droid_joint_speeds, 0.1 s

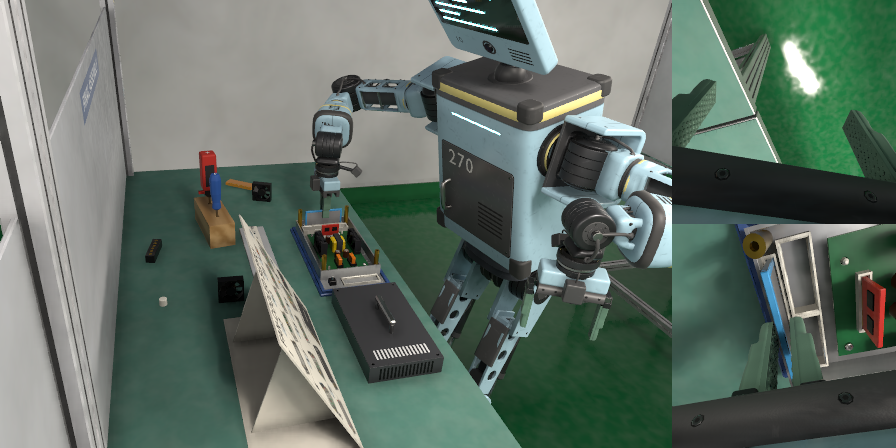R joints 75 73 -84 127 71 -80 68, 329 -329 64, 1 -1 -100, 21 98 -1, 12. L joints 109 102 -96 133 89 -91 79, 262 451 184, 1 1 -100, -74 68 0, 110. Torso joints 499. Base. Camera 1048 971 806, -45 -76 -46, -88 48 6

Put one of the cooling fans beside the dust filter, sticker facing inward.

[0.17, 0.08, 0.16, 0.14, 0.24, -0.23, 0.00, 0.67, 0.00, 0.00, 0.00, 0.00, 0.00, 0.00, 0.00, 0.00, 0.000, 0.000, 0.000, 0.00]
